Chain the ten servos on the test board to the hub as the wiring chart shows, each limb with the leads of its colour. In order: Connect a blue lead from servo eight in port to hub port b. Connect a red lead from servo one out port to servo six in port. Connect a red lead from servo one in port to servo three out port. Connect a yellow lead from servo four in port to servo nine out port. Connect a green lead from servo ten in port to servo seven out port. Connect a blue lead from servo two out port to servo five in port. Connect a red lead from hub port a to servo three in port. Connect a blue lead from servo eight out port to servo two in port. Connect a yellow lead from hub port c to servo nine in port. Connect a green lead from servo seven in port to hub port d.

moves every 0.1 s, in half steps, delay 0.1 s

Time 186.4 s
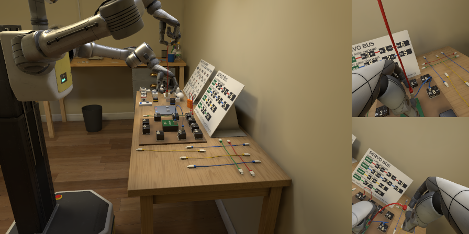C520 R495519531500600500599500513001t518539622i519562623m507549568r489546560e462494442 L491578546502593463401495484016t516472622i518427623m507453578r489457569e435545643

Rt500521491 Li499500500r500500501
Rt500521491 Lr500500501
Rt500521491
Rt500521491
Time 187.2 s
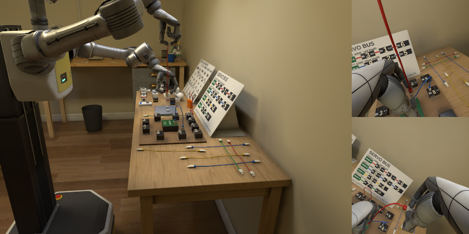C520 R495519531500600500599500513001t518539622i519562623m507549568r489546560e462494442 L491578546502593463401495484016t516472622i517426623m507453580r489457571e435545643

Rt500521491 L500504502500492498500t500497500i500503500
Rt500521491 L498502502500496498500t501495500i501505500
Rt500521491
Rt500521491 L498498500t501495500i501505500
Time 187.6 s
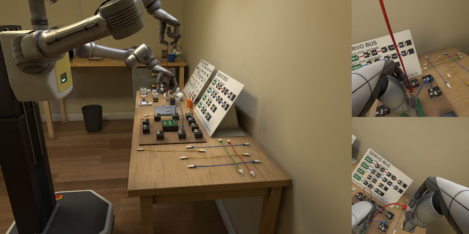C520 R495519531500600500599500513001t518539622i519562623m507549568r489546560e462494442 L491578546504593463402496480011t517469622i518430624m507453580r489457571e435546643

Rt500521491 Lt501496500i500505500
Rt500521491 Lt501495500i500505500
Rt500521491 Lt501496500i501505500
Rt500521491 Lt501496500i501505500
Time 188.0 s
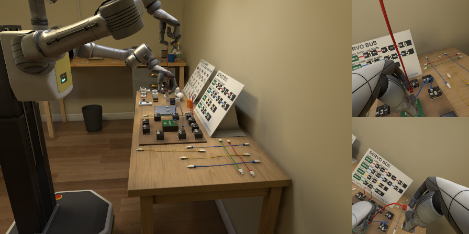C520 R495519531500600500599500513001t518539622i519562623m507549568r489546560e462494442 L492578546504593463402496480003t517463622i519436624m507453580r489457571e435546643

Rt500521491 Lt500497499i500504498
Rt500521491 Lt501486494i502513492m500500497r500500498
Rt500521491 Lt503477489i505521486r500500497
Rt500521491 Lt503474488i505523485m500500496r500500497
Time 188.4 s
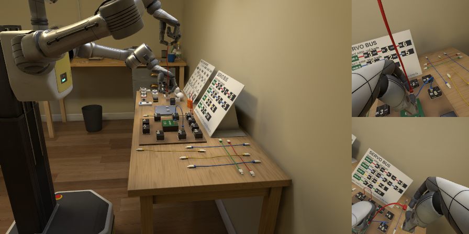C520 R495519531500600500599500513001t518539622i519562623m507549568r489546560e462494442 L491578546504593463402496480000t518462622i519438623m507453578r489457570e435546643

Rt500521491 Lt503474488m500500497r500500497
Rt500521491 Lt503474488m500500497r500500497
Rt500521491 Lt503474488i505524485m500500497r500500497
Rt500521491 Lt503474488m500500497r500499497
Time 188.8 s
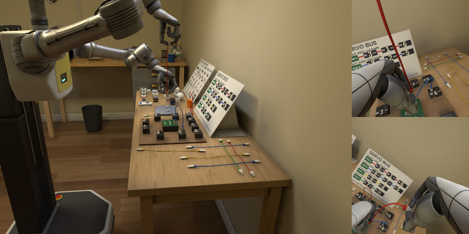C520 R495519531500600500599500513001t518539622i519562623m507549568r489546560e462494442 L491578546504593463402496480000t518461622i519438623m507453574r489457565e435546643

Rt500521491 Lt503474488m500500497r500499497
R498500498502500500500t500521491 L497494504t503474488m500500497r500499497
R499504494504500501500t500521491 L497488510t503474487m500500497
R498514486508500501500t500521491 L497476524502502498500t503474487m500499497r500499498
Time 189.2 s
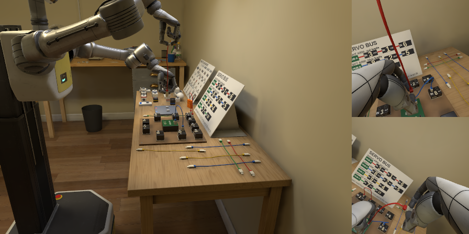C520 R495519531500600501599500513001t518539622i519562623m507549568r489546560e462494442 L491578547504593463402496480000t518461622i519438623m507453570r489455562e435546643

R499524476514500502500t500521491 L497460540502506498500t503475487
R502536468518500502500t500521491 L497442552504506499500t503474487r500498499
R503548464522500503500t500521491e483550433 L496430560506506497500t503474487e470438546
R502560466526500503500t500521491 L497422554508506497500t503474487
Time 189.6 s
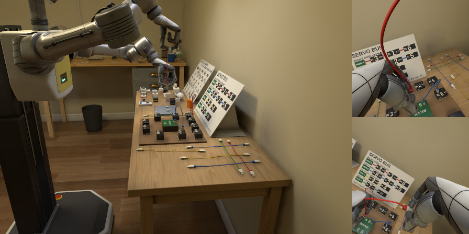C520 R496525527499599510599500513001t518539622i519562623m507549568r489546560e461500434 L491569556504594465401498483000t518461622i519438623m507452568r489454560e431540649

R501570476529500506500t500521491 L497414538512506500500t503474487
R500584488531500506500t500521491 L498408514518504502500t503474487
R498596498534500504500t500521491i504481490 L501406494526502503500t503474487
R497604506536500505500t500521491 L503406480528500504500t503474487
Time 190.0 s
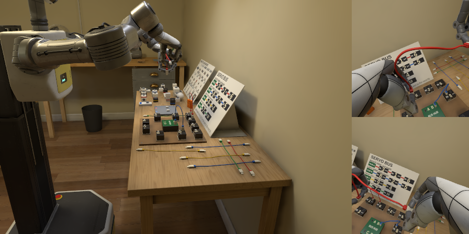C520 R496541524496595531599500513000t518539622i519562623m507549568r489546560e457513421 L491552563504597474401500487000t518461622i519438623m507452568r489453560e429525654

R496602516536500505500t500521490 L501408474528500504500t503474487
R492598529534500504500t500521490 L501416474524500503500t503474487e534420440
R490592543534500502500t500521490i504481489 L499426474520500503500t503474487i505524485e528430443
R490580549530502502500t499519492i503483491 L499440476516500502500t503474487e523446449
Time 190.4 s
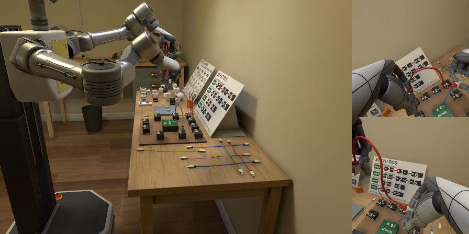C520 R495561529492585552599501513000t518539622i519562623m507549568r489546560e453536414 L492535558501600492401500487000t518461622i519438623m507452568r489453560e436508643

R492566545526502503500t499518492i503484491 L501454480512500502500t503474487e518462458
R493544535520500503500t499510496i500491495 L500470486508500501500t503474487
R495526522t500501500i494499499 L499482492504500501500t503474487
R496510512t500499500i493501500 Lt503474487
